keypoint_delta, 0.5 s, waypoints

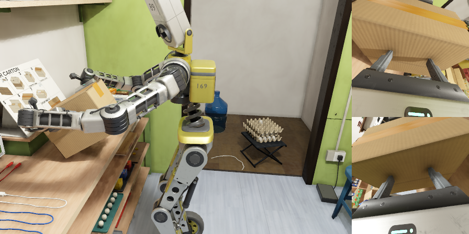R -411 465 1293, 19 39 -90, -86 51 5, 90. L -426 465 1076, 28 41 87, 86 -51 -4, 90. Base. Camera 675, 1 38 92, 100 -1 0

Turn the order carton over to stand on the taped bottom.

R505515512492438496542485487 L528516513475435519525481512 B500500500
